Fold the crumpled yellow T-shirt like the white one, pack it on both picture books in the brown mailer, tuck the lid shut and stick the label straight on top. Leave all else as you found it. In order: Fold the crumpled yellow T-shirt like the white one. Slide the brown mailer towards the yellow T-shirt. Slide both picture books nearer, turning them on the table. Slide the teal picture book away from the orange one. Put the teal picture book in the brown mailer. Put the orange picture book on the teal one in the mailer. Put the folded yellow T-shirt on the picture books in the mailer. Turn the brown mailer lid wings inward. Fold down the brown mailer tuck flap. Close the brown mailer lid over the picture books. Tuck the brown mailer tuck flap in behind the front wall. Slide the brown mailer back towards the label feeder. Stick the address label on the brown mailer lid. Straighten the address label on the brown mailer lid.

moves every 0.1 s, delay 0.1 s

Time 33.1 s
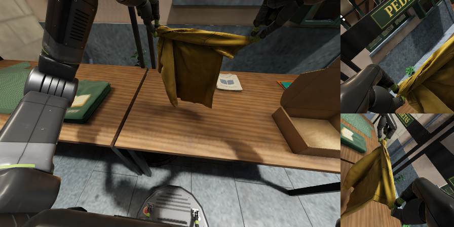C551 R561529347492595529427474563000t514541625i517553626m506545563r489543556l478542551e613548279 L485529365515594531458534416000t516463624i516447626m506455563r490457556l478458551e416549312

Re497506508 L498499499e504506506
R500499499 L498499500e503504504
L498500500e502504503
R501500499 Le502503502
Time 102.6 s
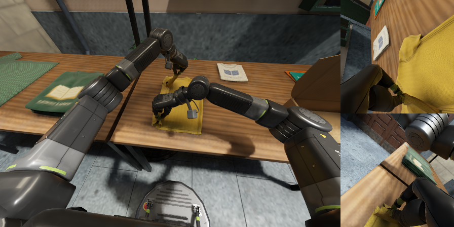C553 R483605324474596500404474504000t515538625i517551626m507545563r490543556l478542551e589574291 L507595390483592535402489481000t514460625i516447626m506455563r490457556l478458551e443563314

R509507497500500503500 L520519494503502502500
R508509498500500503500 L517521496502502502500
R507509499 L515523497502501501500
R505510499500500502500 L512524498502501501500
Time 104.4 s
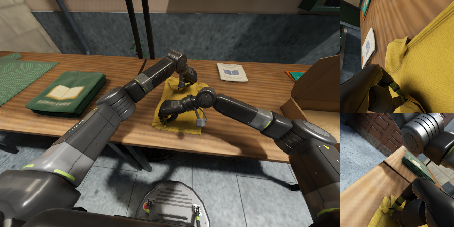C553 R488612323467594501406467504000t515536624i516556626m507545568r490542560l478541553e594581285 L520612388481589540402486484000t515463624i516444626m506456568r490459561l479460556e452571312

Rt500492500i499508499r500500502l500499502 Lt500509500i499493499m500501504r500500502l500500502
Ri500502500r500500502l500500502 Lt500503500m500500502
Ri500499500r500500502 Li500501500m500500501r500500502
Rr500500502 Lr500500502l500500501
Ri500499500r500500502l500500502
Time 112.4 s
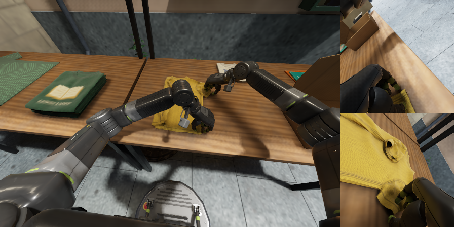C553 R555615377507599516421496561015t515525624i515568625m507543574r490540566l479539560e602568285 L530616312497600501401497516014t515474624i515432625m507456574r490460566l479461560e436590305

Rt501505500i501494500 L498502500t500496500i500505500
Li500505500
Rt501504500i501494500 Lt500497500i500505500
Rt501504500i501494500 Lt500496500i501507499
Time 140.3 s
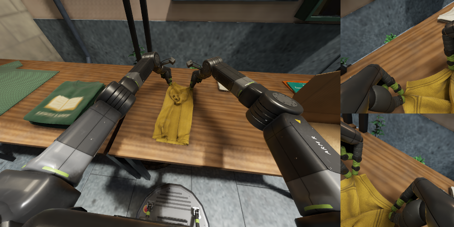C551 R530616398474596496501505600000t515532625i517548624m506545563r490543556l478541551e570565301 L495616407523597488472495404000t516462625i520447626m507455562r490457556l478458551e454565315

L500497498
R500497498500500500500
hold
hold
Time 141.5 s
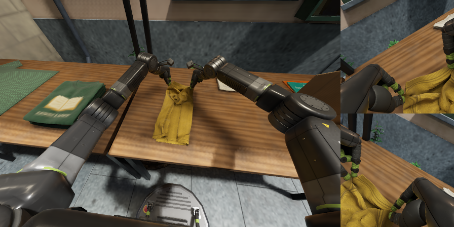C551 R529608389474596505501495600000t515532625i517548624m506545563r490543556l478541551e586563296 L494609397525597498473505404000t516462625i520447626m507455562r490457556l478458551e432581310

R495491470507499500500e524499487 L494491467506500498500
R495493473506499500500 L495493470505500498500
R496495478504499501500 L497494476504500498500
R497498483503499501500 L497497481503501499500
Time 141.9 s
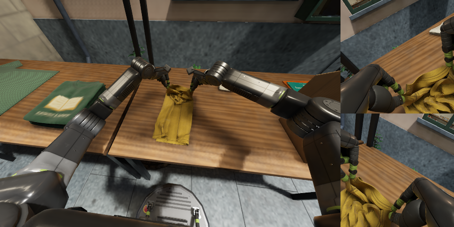C551 R527605379474596514500485599000t515532625i517548624m506545563r490543556l478541551e596563291 L492605385528596507473514405000t516462625i520447626m507455562r490457556l478458551e420588305

R498499490 L498498489
hold
hold
R500499499 L500499499
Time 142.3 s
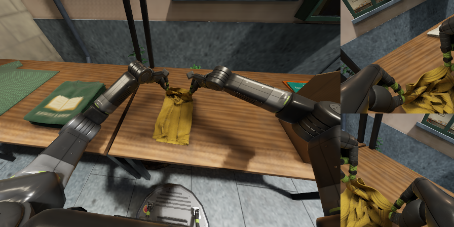C551 R526604375473595516499483598000t515532625i517548624m506545563r490543556l478541551e599564290 L491605381528595509472517405000t516462625i520447626m507455562r490457556l478458551e416590302

hold
R500497499 L500496499
R500490499e496509498 L500489499501500499500e506498498
R500480499501500499500e491514494 L500480499e511493495
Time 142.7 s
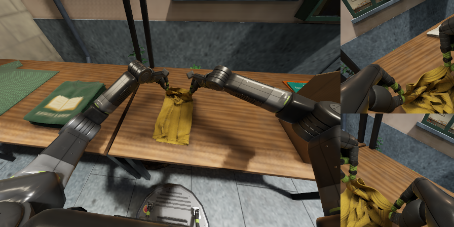C551 R526604375473595516499483599000t515532625i517548624m506545563r490543556l478541551e599564289 L491604381528595509472517405000t516462625i520447626m507455562r490457556l478458551e416590302

R500473498e487513492 L501472499e514486493
R500469498e485507492 L500469499e515481494
R500470498e484503493 L500470499e514479495
R500474500e484500494 L500474499e512480495
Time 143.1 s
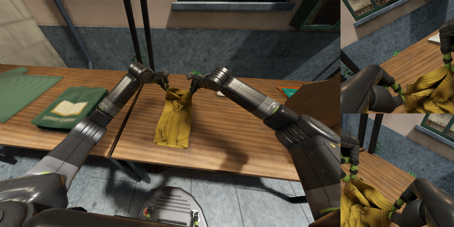C549 R526603378474595517499482598000t515532625i517548624m506545563r490543556l478541551e595577291 L491603385529595510472518406000t516462625i520447626m507455562r490457556l478458551e420594304

R500478500e484500494 L500477500e511481495
R500484500e483502493 L500484499e511485494
Re483507493 Le510491494
R500498499 L500498499
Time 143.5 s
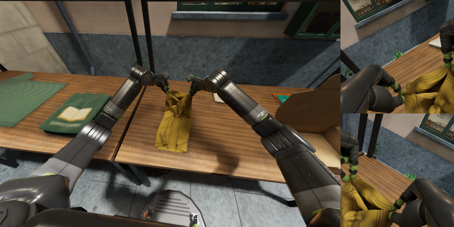C548 R527605382474595517499482598000t515532625i517548624m506545563r490543556l478541551e590586292 L492605388529595509472518406000t516462625i520447626m507455562r490457556l478458551e425597305

R500501499500500500500
hold
R500497499
hold
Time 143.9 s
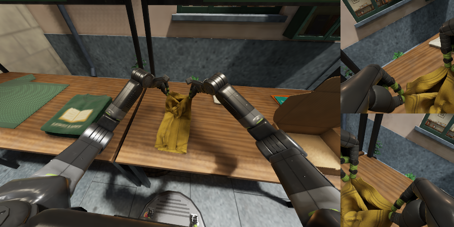C548 R527607382474595516499483598000t515532625i517548624m506545563r490543556l478541551e587589291 L492607389529595509472518406000t516462625i520447626m507455562r490457556l478458551e426598305

hold
hold
R499497493502500500500 L499497491501500500500
R498495486503500500500 L497496483503499499500
R496494476506500500500 L495494472506499499500
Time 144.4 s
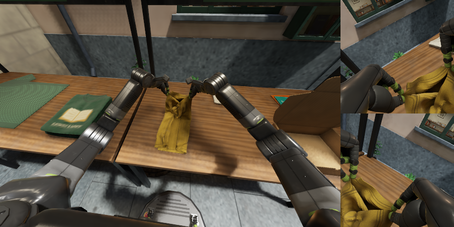C548 R527606382474595517499482598000t515532625i517548624m506545563r490543556l478541551e587590291 L492606388529595510472518406000t516462625i520447626m507455562r490457556l478458551e426598304

R494494469508499500500 L493494466508499498500
R493496466509499500500 L492495462508500498500
R494498466509499500500 L493498462508500497500
R495499467508499500500 L494498463508500498500
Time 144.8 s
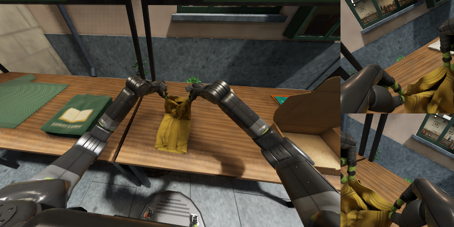C548 R525604372474593526498473596000t515532625i517548624m506545563r490543556l478541551e592594285 L490605377531593519474527407000t516462625i520447626m507455562r490457556l478458551e419605297

R496500467508499500500 L494500463508499498500
R495501467508499500500 L495500464508499498500
R495504465507499500500 L495503463507500498500
R494508464507499501500 L494507464507500498500
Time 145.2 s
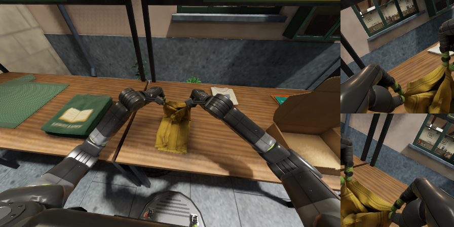C548 R524604361473590536497462593000t515532625i517548624m506545563r490543556l478541551e597600278 L487605364534590529476538411000t516462625i520447626m507455562r490457556l478458551e412612287

R494511465507499501500 L493511464506500498500
R493514466507499500500e506517474 L493514465506499498500
R493516467507499500500e505516473 L494516465506499498500
R493517468506499500500e504516472 L495518466507499499500
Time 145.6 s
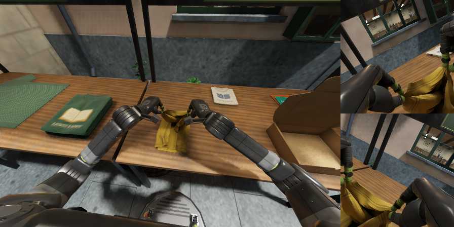C548 R521608348472586544497454589000t515533625i517548624m506545563r490543556l478541551e599607268 L485608351536586537478546414000t515462625i520447626m507455562r490457556l478458551e406618273

R494518469506499500500e502517471 L495518466506500499500
R494518471505500500500e501516472 L495518468505500499500
R494519472504500500500e500514473 L495519470504500499500
R495520473503500500500 L496521472503500499500
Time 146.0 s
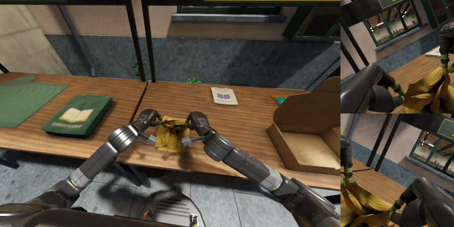C548 R519615337472582550496447585000t515533625i517548624m506545563r490543556l478541551e601613258 L483615339537582544479553418000t515461625i520447626m507455562r490457556l478458551e401622257

R496522474502500500500 L496523473502500499500
R497522477502500500500 L497523475502500499500
R497520481502500500500 L497521479
R497516487 L498516484501500500500
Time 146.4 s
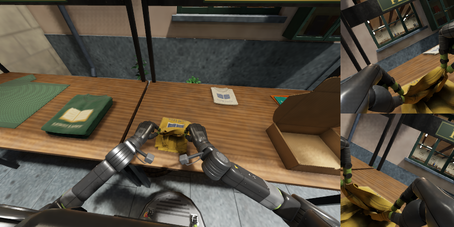C548 R517623327472580553496444583000t515533625i517548624m506545563r490543556l478541551e600618248 L482623329538580547480556420000t515461625i520447626m507455562r490457556l478458551e399623241

R497512491 L498512489
R499506496 L499507495
R500503499 L499503499500500500500
L500500501
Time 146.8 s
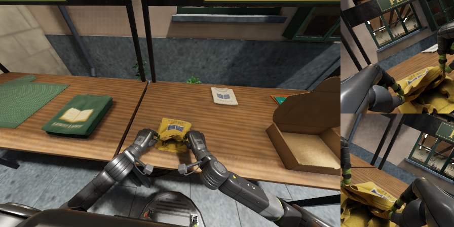C548 R516628323472579554496443582000t515533625i517548624m506545563r490543556l478541551e600620242 L481628324538579547480557420000t515461625i520447626m507455562r490457556l478458551e399623232

hold
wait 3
R501500503 L501500502
R501501503 L501501503
hold
